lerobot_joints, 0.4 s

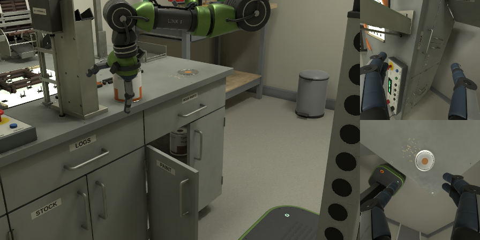R joints -3 54 23 29 -105 48, 684 -140 1003, 0 -1 -100, 72 -69 0, 92, tips 0 -55 146, 12 54 147, -12 54 147. L joints 57 13 85 4 -105 -54, 421 584 958, 63 -8 -77, -77 -13 -62, 126, tips 0 75 145, 12 -74 147, -12 -74 147. Torso joints 785. Camera -420 1313 1310, 58 -72 -38, -78 -63 0
{"right_j1.pos": -2.8, "right_j2.pos": 54.2, "right_j3.pos": 23.4, "right_j4.pos": 28.7, "right_j5.pos": -105.3, "right_j6.pos": 47.5, "right_grip.pos": 73, "right_thumb_x.pos": 0.0, "right_thumb_y.pos": -54.8, "right_thumb_z.pos": 145.7, "right_index_x.pos": 11.5, "right_index_y.pos": 54.0, "right_index_z.pos": 146.7, "right_middle_x.pos": -11.5, "right_middle_y.pos": 54.0, "right_middle_z.pos": 146.7, "left_j1.pos": 57.2, "left_j2.pos": 12.6, "left_j3.pos": 84.7, "left_j4.pos": 4.1, "left_j5.pos": -104.6, "left_j6.pos": -53.9, "left_grip.pos": 100, "left_thumb_x.pos": 0.0, "left_thumb_y.pos": 75.1, "left_thumb_z.pos": 145.5, "left_index_x.pos": 11.5, "left_index_y.pos": -74.0, "left_index_z.pos": 146.6, "left_middle_x.pos": -11.5, "left_middle_y.pos": -74.0, "left_middle_z.pos": 146.6, "t1.pos": 785.4}

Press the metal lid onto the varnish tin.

{"right_j1.pos": -1.1, "right_j2.pos": 47.0, "right_j3.pos": 36.1, "right_j4.pos": 37.1, "right_j5.pos": -97.4, "right_j6.pos": 70.0, "right_grip.pos": 73, "right_thumb_x.pos": 0.0, "right_thumb_y.pos": -55.2, "right_thumb_z.pos": 145.4, "right_index_x.pos": 11.5, "right_index_y.pos": 54.2, "right_index_z.pos": 146.4, "right_middle_x.pos": -11.5, "right_middle_y.pos": 54.2, "right_middle_z.pos": 146.4, "left_j1.pos": 50.7, "left_j2.pos": 3.1, "left_j3.pos": 89.5, "left_j4.pos": 30.2, "left_j5.pos": -96.8, "left_j6.pos": -36.6, "left_grip.pos": 100, "left_thumb_x.pos": 0.0, "left_thumb_y.pos": 75.2, "left_thumb_z.pos": 145.4, "left_index_x.pos": 11.5, "left_index_y.pos": -74.1, "left_index_z.pos": 146.5, "left_middle_x.pos": -11.5, "left_middle_y.pos": -74.1, "left_middle_z.pos": 146.5, "t1.pos": 785.1}
